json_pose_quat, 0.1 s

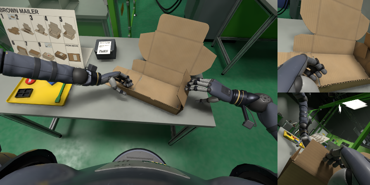R 412 -219 902, 25 66 -71, 25 67 70, 82, tips 15 -2 125, 21 95 125, 4 95 125, -13 95 121, -27 96 107. L 452 82 867, -35 -74 -57, -92 38 7, 47, tips 15 -16 124, 21 -78 125, 4 -78 125, -12 -77 122, -28 -80 110. Camera 118 4 1373, 52 3 -85, 6 -100 0
{"right": {"position": [0.412, -0.219, 0.902], "rotation": [0.067, 0.166, 0.911, 0.372], "gripper": 0.082, "thumb": [0.015, -0.002, 0.125], "index": [0.021, 0.095, 0.125], "middle": [0.004, 0.095, 0.125], "ring": [-0.013, 0.095, 0.121], "little": [-0.027, 0.096, 0.107]}, "left": {"position": [0.452, 0.082, 0.867], "rotation": [0.400, 0.509, -0.727, 0.229], "gripper": 0.047, "thumb": [0.015, -0.016, 0.124], "index": [0.021, -0.078, 0.125], "middle": [0.004, -0.078, 0.125], "ring": [-0.012, -0.077, 0.122], "little": [-0.028, -0.080, 0.110]}}

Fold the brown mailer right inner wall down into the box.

{"right": {"gripper": 0.081, "index": [0.021, 0.096, 0.125], "middle": [0.005, 0.095, 0.125]}, "left": {"gripper": 0.051, "thumb": [0.015, -0.014, 0.124], "index": [0.021, -0.079, 0.125], "middle": [0.004, -0.080, 0.125], "ring": [-0.012, -0.080, 0.122], "little": [-0.028, -0.081, 0.109]}}
